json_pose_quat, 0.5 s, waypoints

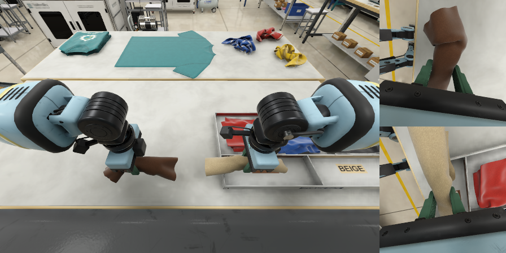R 346 -168 945, 0 0 -100, 100 0 0, 28. L 347 158 945, 0 0 -100, 100 0 0, 42. Base. Head 0 52. Camera 162 1 1361, 61 0 -79, 0 -100 0
{"right": {"position": [0.346, -0.168, 0.945], "rotation": [0.001, 0.708, 0.706, 0.001], "gripper": 0.028}, "left": {"position": [0.347, 0.158, 0.945], "rotation": [0.001, 0.707, 0.707, -0.002], "gripper": 0.042}, "base": [0.000, 0.000, 0.000], "head": [0.001, 0.908]}

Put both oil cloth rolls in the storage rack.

{"right": {"position": [0.346, -0.168, 0.947], "rotation": [0.000, 0.708, 0.706, 0.004], "gripper": 0.018}, "left": {"position": [0.346, 0.157, 0.947], "rotation": [0.002, 0.709, 0.705, 0.000], "gripper": 0.032}, "base": [-0.001, -0.014, 0.000], "head": [-0.001, 0.907]}
